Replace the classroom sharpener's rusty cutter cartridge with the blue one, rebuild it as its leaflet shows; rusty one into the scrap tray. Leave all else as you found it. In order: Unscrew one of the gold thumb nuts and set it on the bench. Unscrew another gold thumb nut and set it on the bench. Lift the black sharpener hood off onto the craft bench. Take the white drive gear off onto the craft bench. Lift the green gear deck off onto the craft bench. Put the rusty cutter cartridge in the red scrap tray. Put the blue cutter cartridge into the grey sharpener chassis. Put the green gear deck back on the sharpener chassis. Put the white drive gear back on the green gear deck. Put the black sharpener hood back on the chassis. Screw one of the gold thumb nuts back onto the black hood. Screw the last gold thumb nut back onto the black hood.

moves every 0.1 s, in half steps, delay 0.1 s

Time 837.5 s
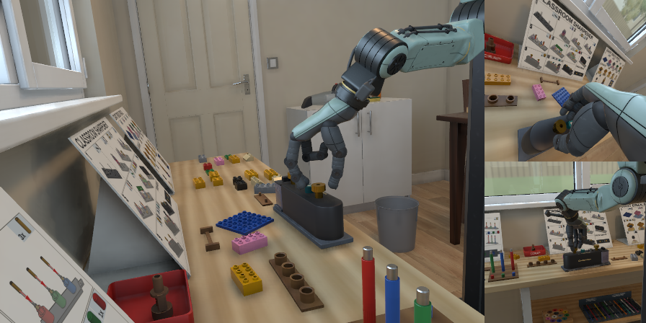C512 R532548431499600502408498540042t520525649i531587650m508587650r487548580e633477467

R500500500497448503500
R500500500499452501500
R499500501499454501500
R499502501499456501500
R500500500500458500500
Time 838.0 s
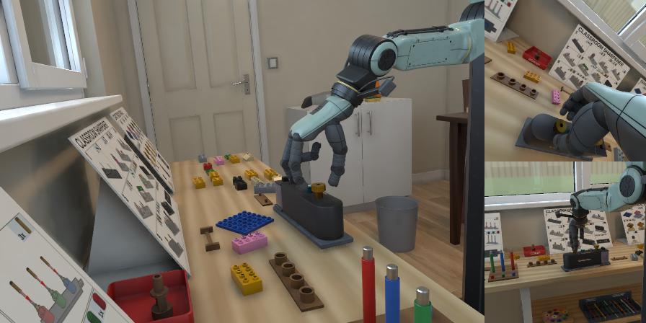C512 R532548430498600501400498491042t520525649i531587650m508587650r487548580e641477471

R500500500500458500500
R499500501500458500500
R499500501499456499500
R500500500499454499500
R500500500499454501500
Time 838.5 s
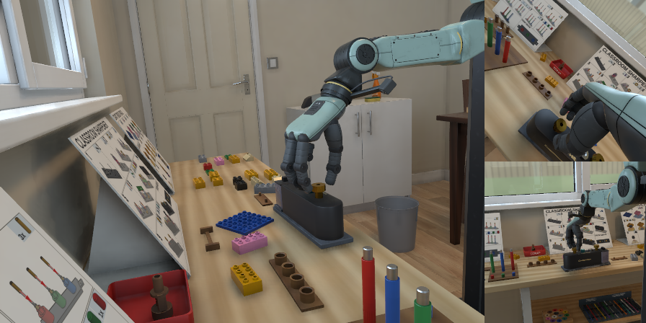C512 R532548430498600500412498452042t520525649i531587650m508587650r487548580e640477469

R500500500499452501500
R500498500500454500500
R500500500501456499500
R500502503501468499500
R501508501
